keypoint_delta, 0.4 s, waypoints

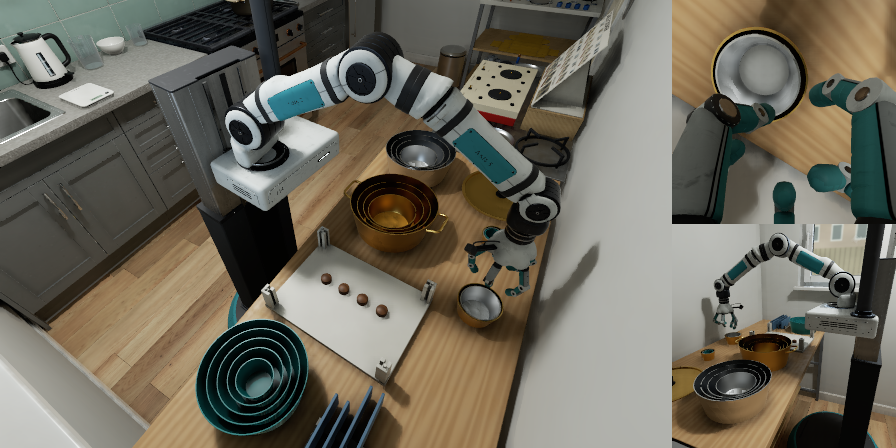R 369 713 467, -3 100 -2, 73 4 69, 38, tips 0 -26 147, 45 -15 146, 16 22 108, -16 22 108, -45 -14 146. Base. Camera 835, -2 74 67, 100 3 0

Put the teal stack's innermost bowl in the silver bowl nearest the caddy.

R345479449498501498504500504i501500499m500500500r499500500l500499500 B500500500
